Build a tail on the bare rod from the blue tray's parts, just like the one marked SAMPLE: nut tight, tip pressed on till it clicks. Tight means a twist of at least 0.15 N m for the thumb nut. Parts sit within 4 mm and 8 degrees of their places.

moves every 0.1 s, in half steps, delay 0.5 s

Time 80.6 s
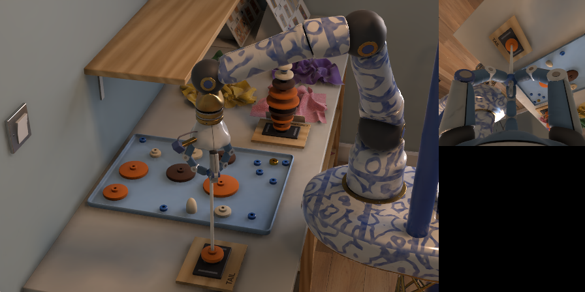C532 R489730580499600500482500598016t500483631i514506631m486507631e568643580

R500502500
R500502500t500507497i493495496m507494495
R500504500
hold
R500502500
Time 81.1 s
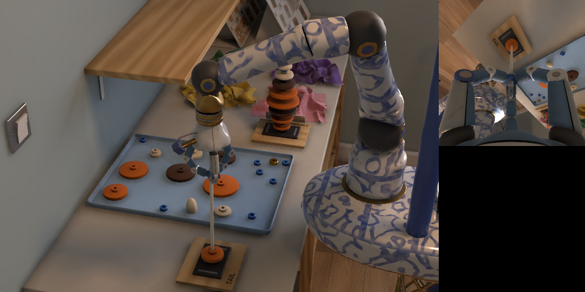C532 R489731580499600500482500598016t500483631i514506631m486507631e568643580

R500502500
R500502500
R500502500
R500504500
hold
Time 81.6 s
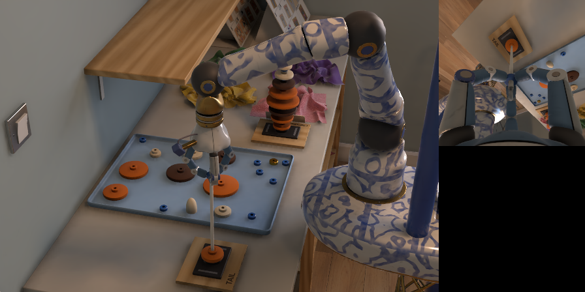C532 R489732580499600500482500598016t500483632i514506631m486507631e568643580

R500502500
R500502500
hold
R500502500
R500502500
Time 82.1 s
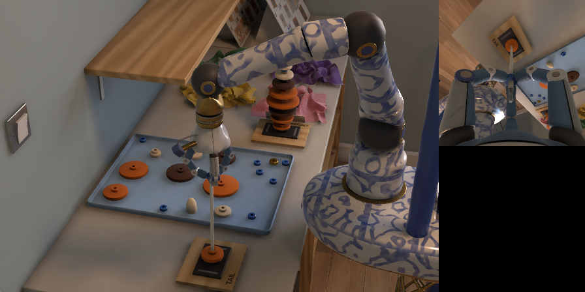C532 R489732580499600500482500598016t500483632i514506631m486506631e567643579

R500504500
hold
R500502500
R500502500
R500502500
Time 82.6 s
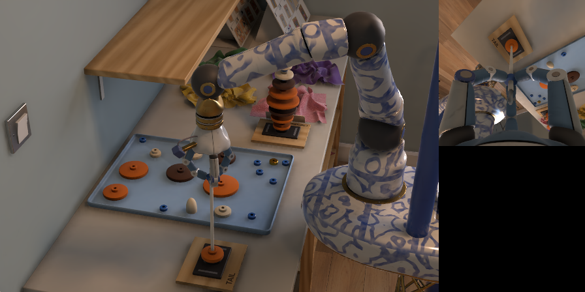C532 R489733580499600500482500598016t500483632i514506631m486506631e567643579

R500502500
R500502500
R500502500
R500502500
R500504500
